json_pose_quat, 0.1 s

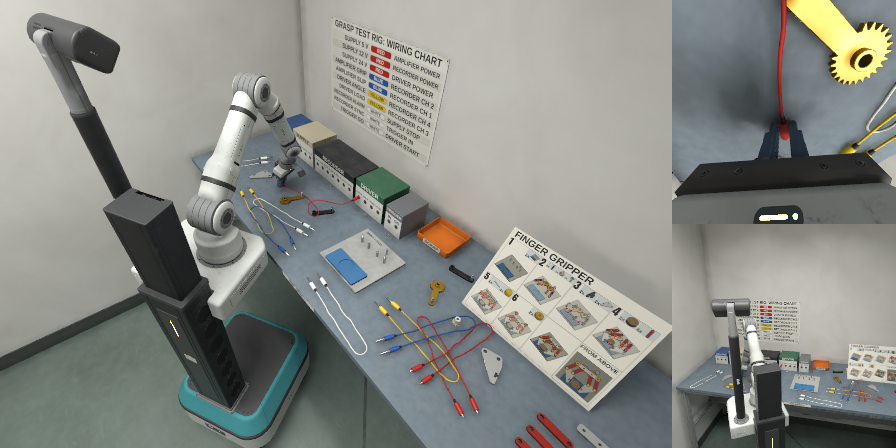R 569 73 15, 5 33 -94, -99 15 0, 12. Base. Camera -568 -684 1015, 67 29 -68, 40 -92 1
{"arm": {"position": [0.569, 0.073, 0.015], "rotation": [0.127, -0.643, 0.747, 0.110], "gripper": 0.012}, "base": [0.000, 0.000, 0.000]}

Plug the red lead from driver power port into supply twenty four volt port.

{"arm": {"position": [0.570, 0.070, 0.030], "rotation": [0.129, -0.639, 0.749, 0.113], "gripper": 0.000}}
